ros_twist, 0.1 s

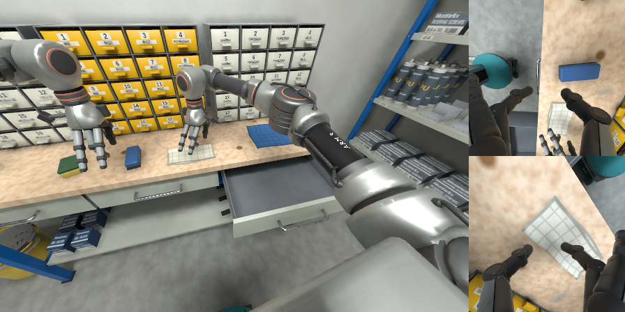R 692 -83 921, 0 0 -100, -71 70 0, 45, tips 0 -32 145, 23 102 129, 0 31 146, -23 102 129. L 629 208 1006, 1 0 -100, 99 -11 1, 46, tips 0 33 145, 23 -102 129, 0 -31 147, -23 -103 129. Base. Camera 129 -29 1309, 70 -26 -66, -35 -94 0

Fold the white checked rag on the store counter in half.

right_twist: {linear: {x: -0.011, y: 0.036, z: 0.002}, angular: {x: -0.01, y: -0.01, z: -0.71}}
right_gripper: {position: 0.047}
right_thumb: {thumb_x: 0.000, thumb_y: 0.000, thumb_z: 0.000}
right_index: {index_x: 0.000, index_y: 0.000, index_z: 0.000}
right_middle: {middle_x: 0.000, middle_y: 0.000, middle_z: 0.000}
right_ring: {ring_x: 0.000, ring_y: 0.000, ring_z: 0.000}
left_twist: {linear: {x: -0.012, y: 0.020, z: 0.011}, angular: {x: 0.00, y: 0.00, z: 0.00}}
left_gripper: {position: 0.046}
left_thumb: {thumb_x: 0.000, thumb_y: 0.000, thumb_z: 0.000}
left_index: {index_x: 0.000, index_y: 0.000, index_z: 0.000}
left_middle: {middle_x: 0.000, middle_y: 0.000, middle_z: 0.000}
left_ring: {ring_x: 0.000, ring_y: 0.000, ring_z: 0.000}
cmd_vel: {linear: {x: 0.000, y: 0.000}, angular: {z: 0.00}}
